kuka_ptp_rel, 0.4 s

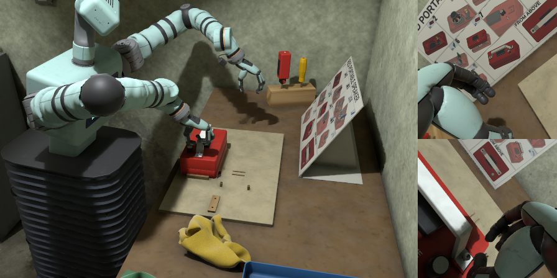R joints 124 54 -100 127 -138 74 -106, 474 -39 116, 0 0 -100, 97 26 0, 10, tips 15 23 91, 15 55 92, 6 36 62. L joints 110 87 -86 116 96 -84 96, 557 282 176, 0 -1 -100, -98 -22 0, 41, tips 13 -12 105, 20 -66 105, 6 -66 105. Torso joints 154. Base. Camera 834 -1054 769, -27 82 -50, 95 30 -1

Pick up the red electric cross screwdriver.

R: PTP_REL {A1 1.19, A2 3.19, A3 0.38, A4 0.72, A5 2.52, A6 -0.65, A7 -2.68}
R: GRIP(19.0)
R: SET_thumb({thumb_x -1.6, thumb_y -7.5, thumb_z -0.3})
R: SET_index({index_x -1.5, index_y 7.9, index_z -1.0})
L: PTP_REL {A1 0.60, A2 1.93, A3 0.83, A4 -2.07, A5 2.40, A6 -0.42, A7 -3.55}
L: GRIP(54.3)
L: SET_thumb({thumb_x 0.0, thumb_y 7.8, thumb_z 0.0})
L: SET_index({index_x 0.0, index_y -8.0, index_z 0.1})
L: SET_middle({middle_x 0.0, middle_y -8.5, middle_z 0.0})
